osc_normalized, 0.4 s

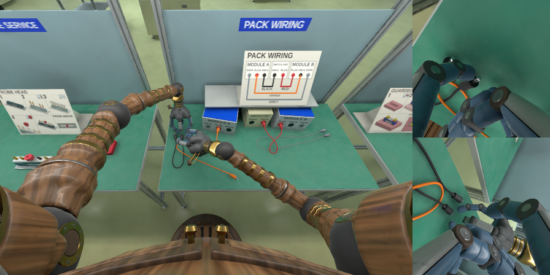R 571 125 164, 51 73 -46, 73 -7 68, 0, tips 0 35 114, 24 0 179, 0 -8 139, -24 0 179. L 728 164 31, -38 -2 -92, 92 5 -38, 0, tips 0 -35 114, 25 0 179, 0 8 138, -25 0 179. Base. Head 0 56. Camera 110 0 878, 55 0 -83, 0 -100 0

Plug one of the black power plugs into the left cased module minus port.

[-0.002, -0.001, 0.001, 0.000, 0.000, 0.000, 1.00, 0.000, 0.000, 0.000, 0.000, 0.000, 0.000, 0.000, 0.000, 0.000, 0.000, 0.000, 0.000, -0.079, 0.001, -0.059, 0.000, 0.000, 0.000, 1.00, 0.000, 0.005, -0.006, 0.000, 0.000, 0.000, 0.000, 0.000, 0.000, 0.000, 0.000, 0.000, 0.000, 0.000, 0.000, 0.000, 0.000]
